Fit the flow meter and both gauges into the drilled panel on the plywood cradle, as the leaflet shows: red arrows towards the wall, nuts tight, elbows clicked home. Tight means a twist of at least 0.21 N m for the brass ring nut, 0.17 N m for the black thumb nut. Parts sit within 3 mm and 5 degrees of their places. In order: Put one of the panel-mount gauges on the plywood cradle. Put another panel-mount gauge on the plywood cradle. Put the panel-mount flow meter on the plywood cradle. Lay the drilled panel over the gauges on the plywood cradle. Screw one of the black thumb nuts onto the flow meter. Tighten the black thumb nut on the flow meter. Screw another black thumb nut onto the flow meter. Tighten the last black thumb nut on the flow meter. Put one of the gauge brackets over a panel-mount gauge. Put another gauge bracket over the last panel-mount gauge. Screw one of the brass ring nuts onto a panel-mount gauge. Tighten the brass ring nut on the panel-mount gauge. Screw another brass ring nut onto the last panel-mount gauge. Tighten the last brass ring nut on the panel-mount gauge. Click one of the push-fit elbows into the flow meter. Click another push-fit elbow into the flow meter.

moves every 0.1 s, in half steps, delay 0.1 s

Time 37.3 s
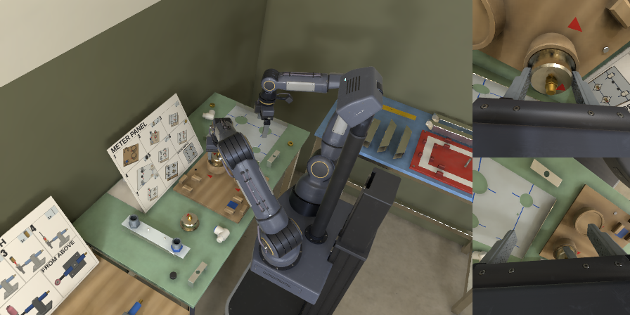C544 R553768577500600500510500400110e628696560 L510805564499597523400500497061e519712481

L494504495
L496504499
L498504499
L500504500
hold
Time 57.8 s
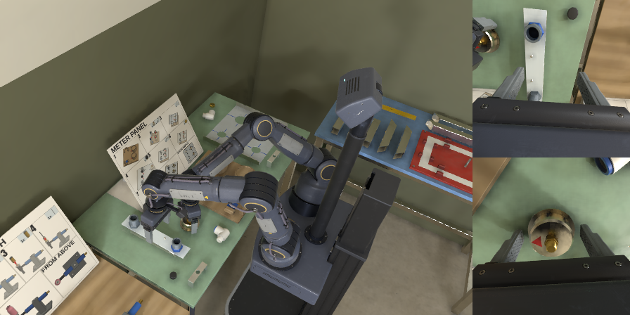C544 R486818488500600500536500407088e542729532 L461782451499600499452499412082e533698430

R502498501500500500460
R502498501500500500460
R502498501500500500490
R502498501501500502490
R502498501501500502490e498504507
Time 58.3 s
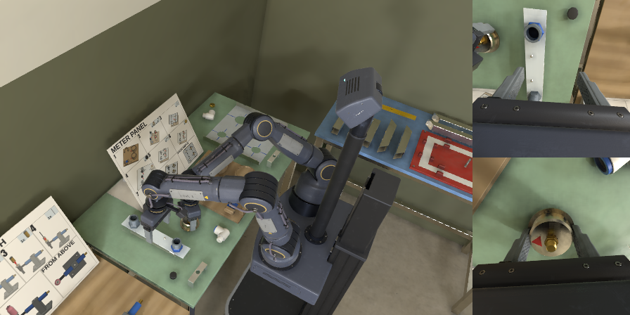C544 R485818488500600500536500407062e543728532 L461782451499600499452499412082e533698430

R502500501500500500500e496506507
hold
hold
hold
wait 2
R502478501
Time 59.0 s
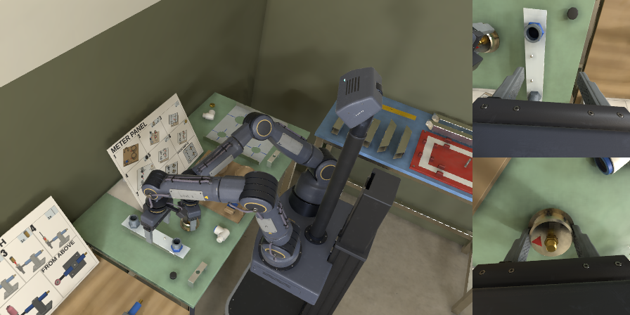C544 R485818488500600500536500407061e542729533 L461782451499600499452499412082e533698430

R507456504500498500500
R521442521499490502500
R540444542500484500500
R557446562500478500500
R568454571500476500500
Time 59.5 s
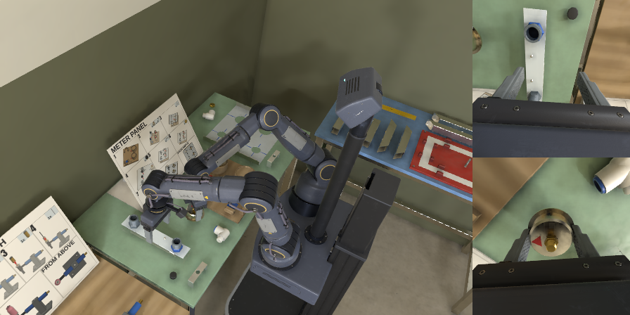C544 R493806496500600500546500411061e550719542 L461782451499600499452499412082e533698430

R574460578500474500500
R575466580499474498500
R575472581499474498500
R575476581501474498500
R577480581502472499500
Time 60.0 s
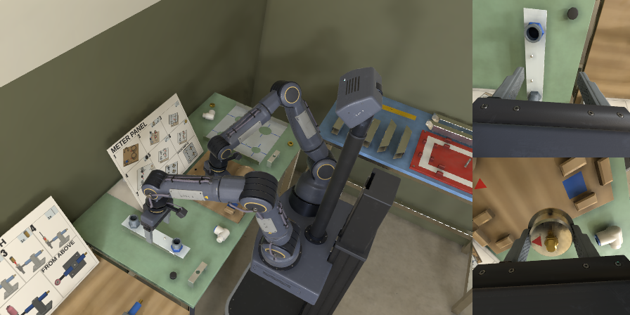C544 R512797517500600500566500425061e570707560 L461782451499600499452499412082e533698430

R577484581500474500500
R577490581500474500500
R578494585499474498500
R575500580499474498500
R569508575502476499500
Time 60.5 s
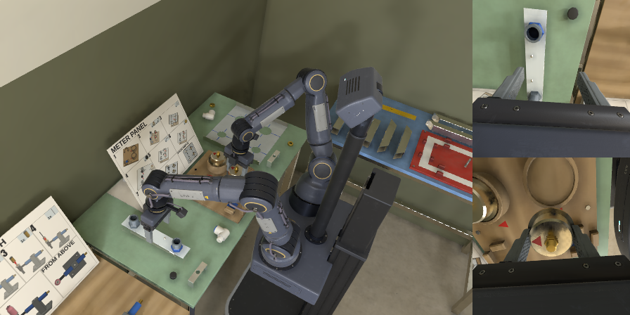C544 R531796538500600499582500443061e594701570 L462782451499600499452499412082e533698430

R556514558502482499500
R536516537500488500500
R518512517
hold
hold
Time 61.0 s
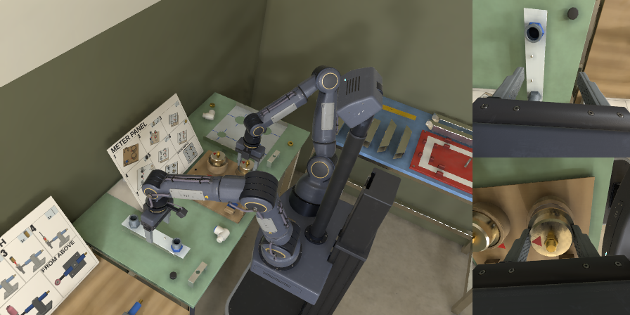C544 R540799547500600500587500451061e602699571 L462782451499600499452499412082e533698430

hold
hold
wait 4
R499514498500498500500
R499526498500496500500
R500526500
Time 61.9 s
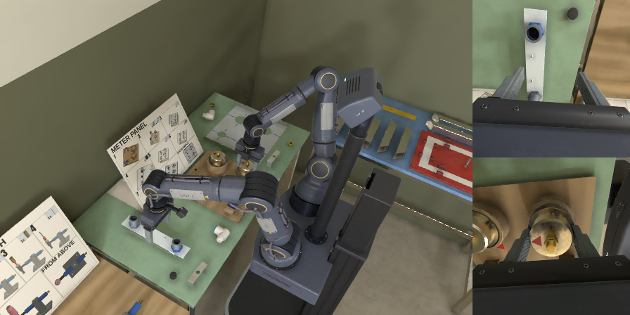C544 R539801547500600500588500452061e601700572 L462782451499600499452499412082e533698430

R502518501500498500500e487510512
R504512501
R504510499
R502504499
hold
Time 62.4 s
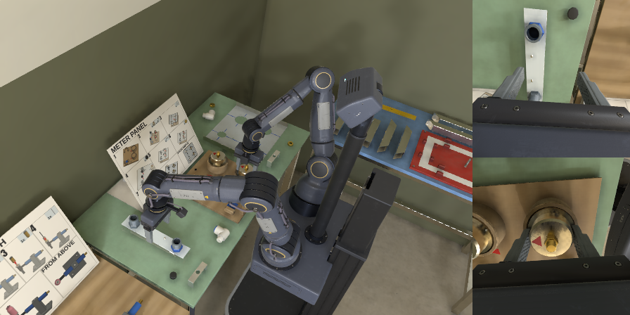C544 R539806547500600500588500453061e597702574 L462782451499600499452499412082e533698430

hold
R502500499500500500520
hold
hold
hold
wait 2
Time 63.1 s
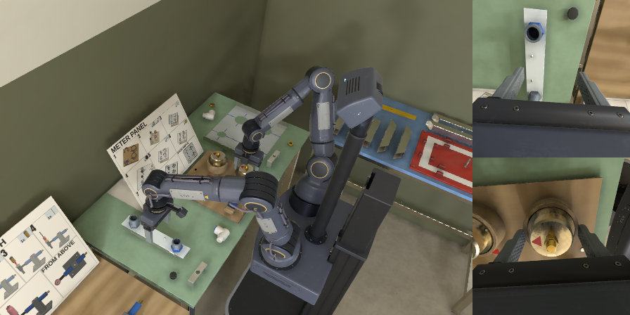C544 R539806547500600500588500453081e597702574 L462782451499600499452499412082e533698430

R502484499 L506508506500500500496
R502456499 L517526520
R504442507500502500500 L524550530
R507446517500508500500 L527572534502500499506
R513460542500518500500 L523574528
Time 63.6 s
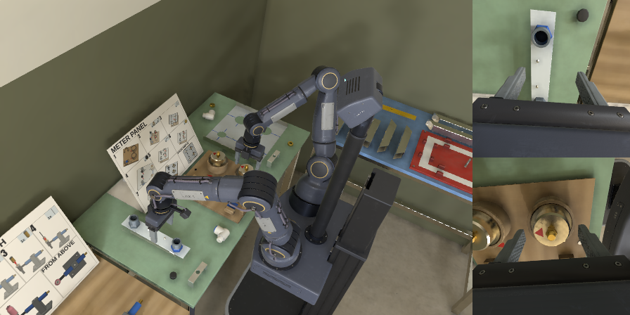C544 R540796548500600500587500451081e605699572 L465792456499600500452499412078e531699431

R522474577500532500500 L516560518
R530486606500544500460 L509538510
R536496617500548500460
R537500620500550500460
R535502621502550499500
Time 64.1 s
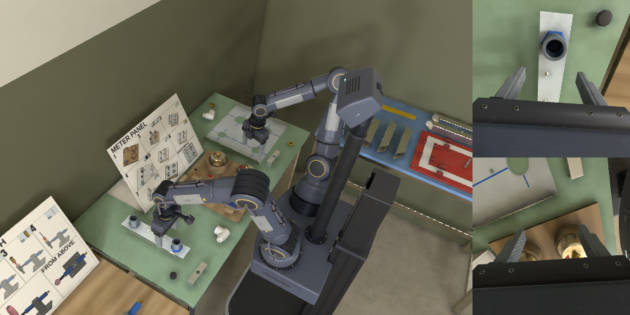C544 R547792575500600499562500422081e617698569 L467801459500600500452500412078e528700433

R536506623502550499500
R536508625502552499460
R536508623502552499472
R536510623502552499500
R536512623500550500500
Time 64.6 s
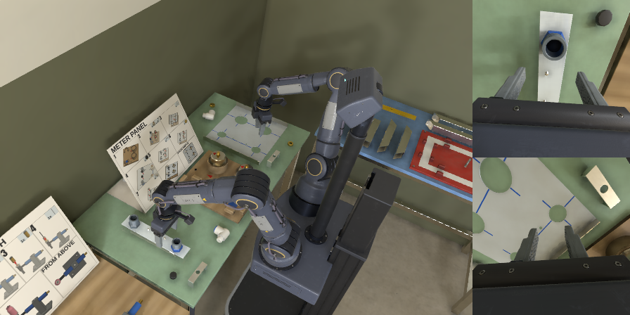C544 R555794605500600500525500403033e617699571 L467801459499600500452500412078e528700433

R536514623500550500500
R535514621502550499500
R536514623502552499500
R534516617502548499500
R533516613502546501500
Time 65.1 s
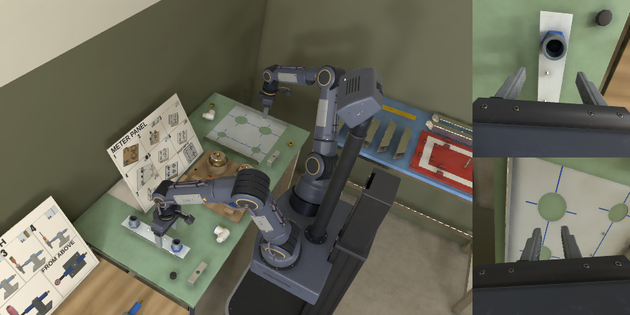C544 R565799641500600499474499404030e610707586 L467801459499600500452500412078e528700433

R527514596502540501500
R522512573502532499500
R511508543502520499500
R505502517
L501500498
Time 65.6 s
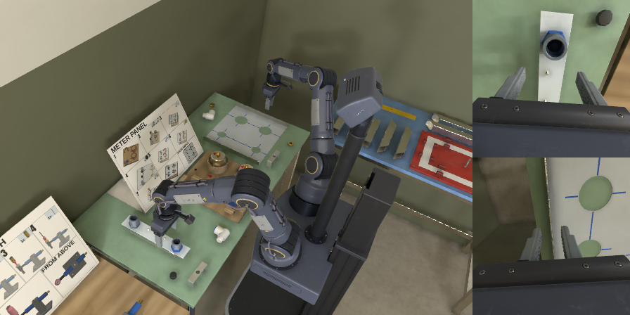C544 R570802657500600500451500413030e606715594 L467801459499600500452500412078e528700433

hold
hold
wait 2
L499500496
R499498496
hold
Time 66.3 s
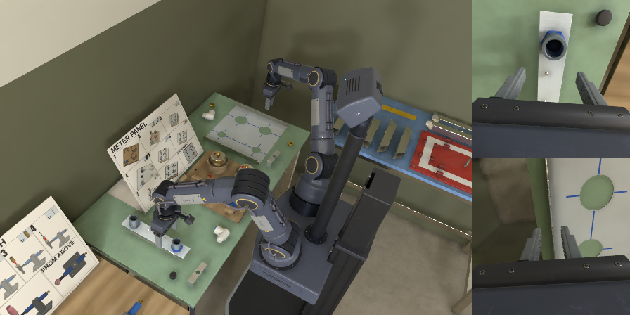C544 R570802657500600500451500413030e606714594 L467801459499600500452500412078e528700433

R501498498
hold
L498500501
L480504510
L462508520
L451512525
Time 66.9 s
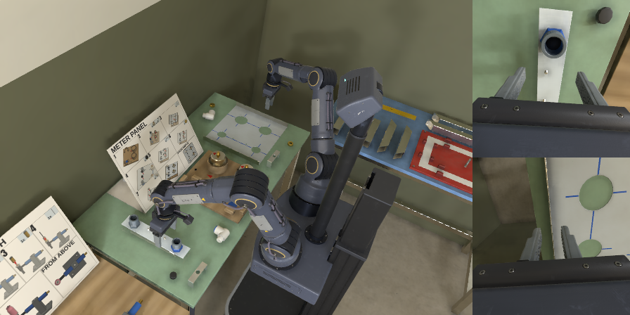C544 R570801657500600500451500413030e606714593 L464802461499600500452500412078e524702435

L453516525
L469534516500500500500
L489552505
L499556498
L503550497
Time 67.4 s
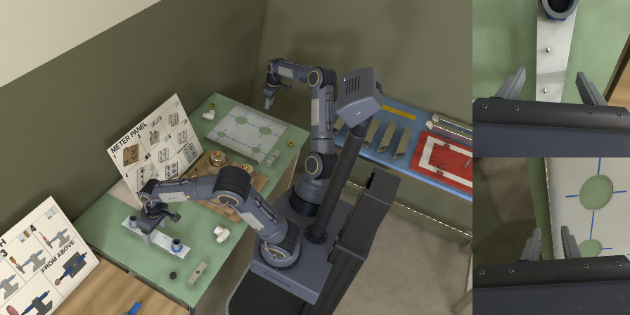C544 R570802657500600500451500413030e606714593 L456811465500600500452500412078e514707440

L504530499
hold
hold
L501498498500500500460
L499498498500500500460
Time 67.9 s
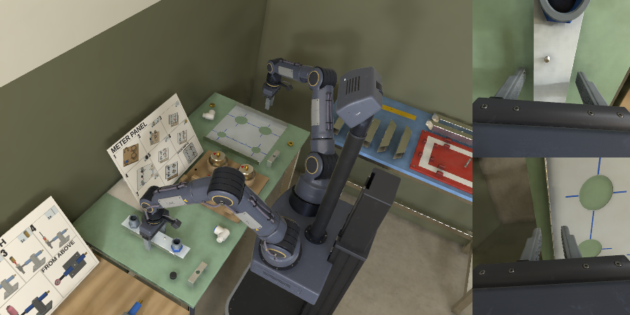C544 R570801657500600500451500413030e606714593 L456816465500600500452500412078e512708441

L499500498500500500460
L502500499500500500460
L502498499500500500460
L501498498500500500460
L501498498500500500490
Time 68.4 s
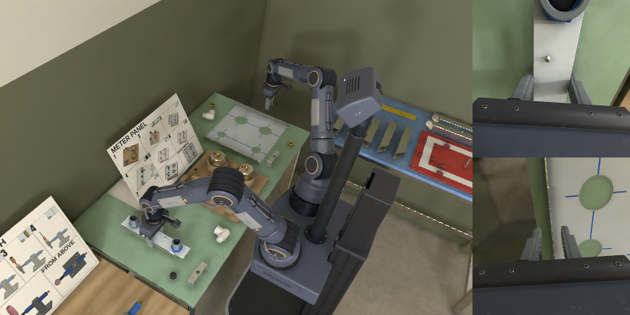C544 R570801657500600500451500413030e606714593 L456816465500600500452500412048e512708441

L501498498500500500490
L501498498500500500490
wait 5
L501472498
L501446498
L500424500
L504418505
L514428519
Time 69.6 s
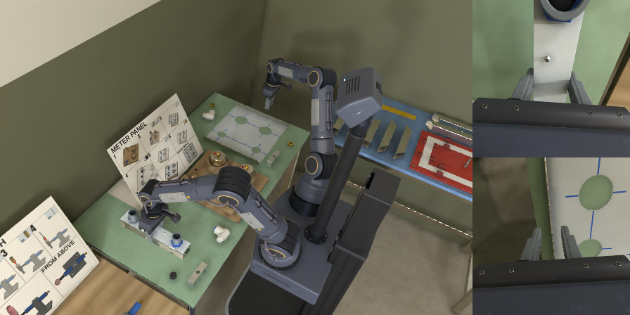C544 R570801657500600500451500413030e606714593 L456803465500600500452500412048e518704439

L531454532
L550472554
L564480570
L573484580
L573490580
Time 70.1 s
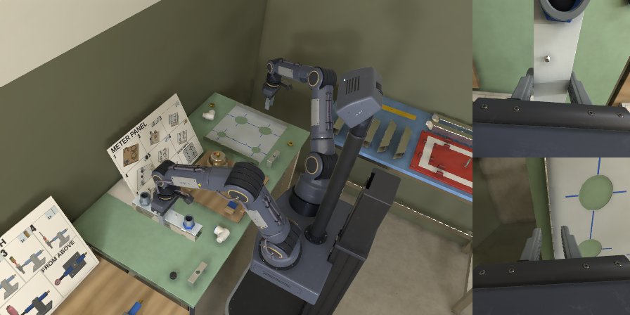C544 R570801657500600500451500413030e606714593 L469796480500600500452499412048e526700440

L573496580502502499500
L572500576
L575502580
L573504580
L570510579
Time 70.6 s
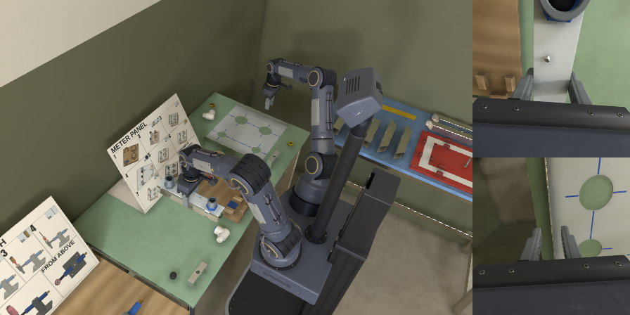C544 R570802657500600500451500413030e606714593 L488797502500600500452500412048e528698447

L570514577
L566520572
L562524567
L546526549
L530524530
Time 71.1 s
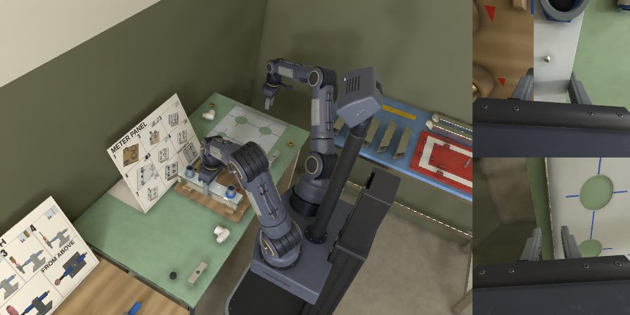C544 R570802657500600500451500413030e606714593 L505804520500600500452500412048e527700460

L514512512
hold
hold
L499496496
hold
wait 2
